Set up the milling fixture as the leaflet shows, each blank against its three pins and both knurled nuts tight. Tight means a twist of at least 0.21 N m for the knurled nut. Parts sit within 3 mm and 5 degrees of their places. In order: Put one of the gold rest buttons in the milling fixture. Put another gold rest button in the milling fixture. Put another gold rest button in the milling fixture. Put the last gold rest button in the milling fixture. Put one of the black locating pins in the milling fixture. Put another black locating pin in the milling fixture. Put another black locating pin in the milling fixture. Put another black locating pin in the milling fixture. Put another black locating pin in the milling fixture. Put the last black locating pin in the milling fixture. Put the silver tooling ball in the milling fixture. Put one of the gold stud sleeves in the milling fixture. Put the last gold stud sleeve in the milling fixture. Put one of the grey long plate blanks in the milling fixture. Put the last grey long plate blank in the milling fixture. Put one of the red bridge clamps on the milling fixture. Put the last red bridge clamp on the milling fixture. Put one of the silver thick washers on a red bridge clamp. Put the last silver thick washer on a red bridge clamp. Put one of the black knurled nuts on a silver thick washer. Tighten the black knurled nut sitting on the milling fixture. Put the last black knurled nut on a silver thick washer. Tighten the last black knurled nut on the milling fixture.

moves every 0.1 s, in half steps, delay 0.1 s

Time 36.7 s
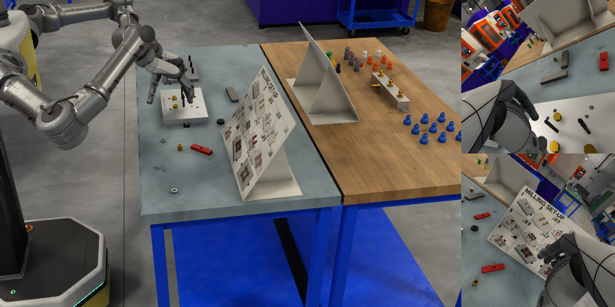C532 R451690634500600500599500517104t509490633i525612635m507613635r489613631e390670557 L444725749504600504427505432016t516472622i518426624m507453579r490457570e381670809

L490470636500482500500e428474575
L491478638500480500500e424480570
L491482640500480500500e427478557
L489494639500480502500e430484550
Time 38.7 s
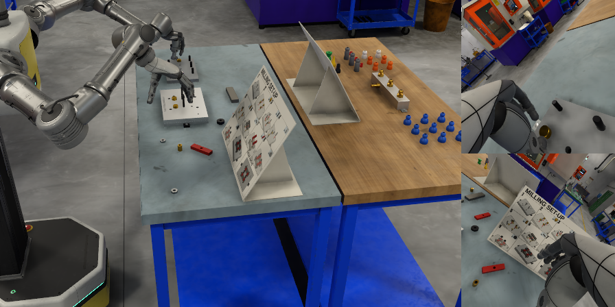C532 R451690634500600500599500517104t509490633i525612635m507613635r489613631e390670557 L438746849502600505464505407016t516472622i518426624m507453580r489456571e342671836

hold
hold
L500498498
L499498496
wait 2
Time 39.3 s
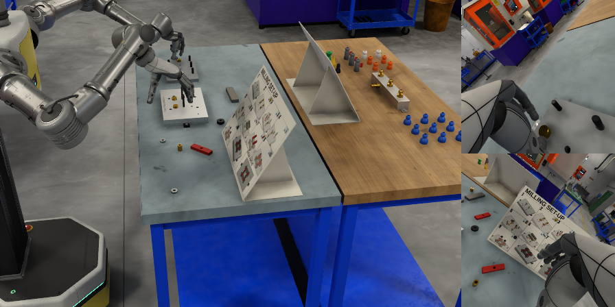C532 R451690634500600500599500517104t509490633i525612635m507613635r489613631e390670557 L439746848502600505464505407016t516472622i518426624m507453580r489456571e342671836

hold
L500510500
L500522500
L498522499
L498516499
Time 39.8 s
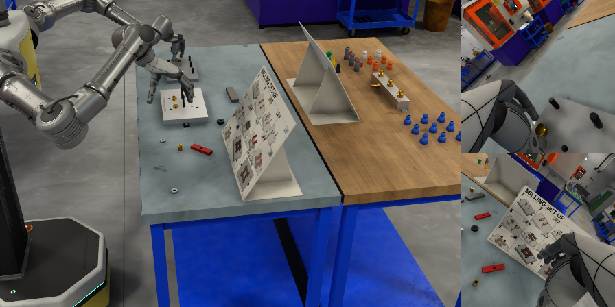C532 R451690634500600500599500517104t509490633i525612635m507613635r489613631e390670557 L439750849502600505464505407016t516472622i518426624m507453580r489456571e343673835

hold
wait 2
Lt500499501i500502500
Lt501496501i501505500
hold
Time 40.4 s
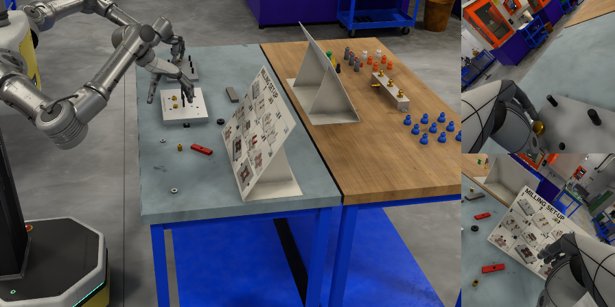C532 R451690634500600500599500517104t509490633i525612635m507613635r489613631e390670557 L439751848502600505464505407015t516471622i518427624m507453580r489456571e343674835

Lt501495500i501505500
Lt501495500i500505500
Lt501495500i500505500
Lt501496500i499500500
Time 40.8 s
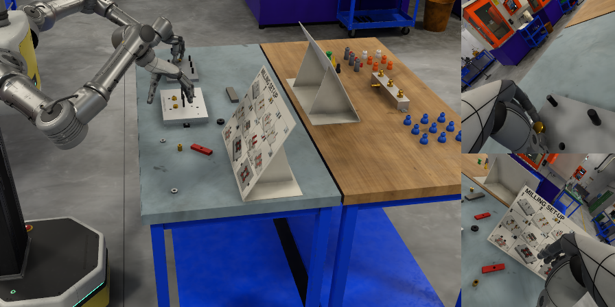C532 R451690634500600500599500517104t509490633i525612635m507613635r489613631e390670557 L439751849502600505464505407007t517466622i518433624m507453580r489456571e343674835

Lt500498499i500503498
Lt500496498i501505497m500500497r500500497
Lt500497499
Lt500496499m500500496r500500497
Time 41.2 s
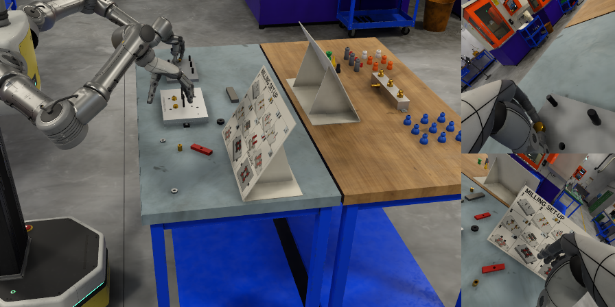C532 R451690634500600500599500517104t509490633i525612635m507613635r489613631e390671557 L439751848502600505464505407005t517465622i518433623m507453578r489456569e343674835

Li501505499m500500497r500500497
Lt500496499m500500497r500500497
Lt500496499m500500497r500500497
Lt500496499m500500497r500499497
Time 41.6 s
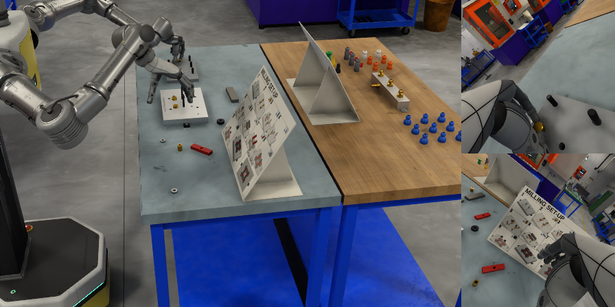C532 R451690634500600500599500517104t509490633i525612635m507613635r489613631e390670557 L439751849502600505464505407005t517465622i519433623m507453574r490456566e343674835

hold
L498490499t500496499m500499497r500499498
L498476499
L500454498
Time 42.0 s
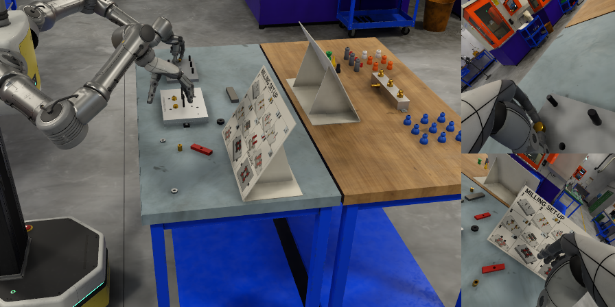C532 R451690634500600500599500517104t509490633i525612635m507613635r489613631e390670557 L439750849502600505464505407006t517465622i519433624m507453571r489455563e343673835

L498436499
L498412499
L500392498e494452501
L500372498500502500500e494442499
